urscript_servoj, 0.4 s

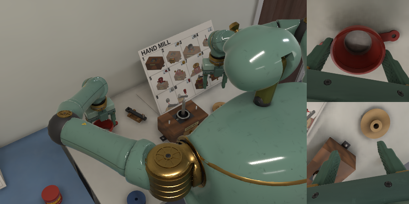R joints 110 43 -107 106 124 -94 116, 480 -197 950, 0 0 -100, -44 -90 0, 66. L joints 95 38 -106 76 115 -84 67, 573 269 846, 1 0 -100, 9 -100 0, 84. Torso joints 295. Base. Camera -238 424 1731, 66 -31 -69, -45 -89 -2
servoj([1.9201, 0.7425, -1.8709, 1.8536, 2.1574, -1.6439, 2.0322]) # right
rq_move(103) # right
servoj([1.6552, 0.6653, -1.8534, 1.3203, 2.0153, -1.4652, 1.1732]) # left
rq_move(61) # left
set_torso([0.295])
set_base([0.000, 0.000, 0.0000])

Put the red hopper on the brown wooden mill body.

servoj([1.9211, 0.8702, -1.8727, 1.8717, 2.1511, -1.6679, 1.9376]) # right
servoj([1.7846, 0.6539, -1.8863, 1.4689, 2.0919, -1.5351, 1.2984]) # left
rq_move(84) # left
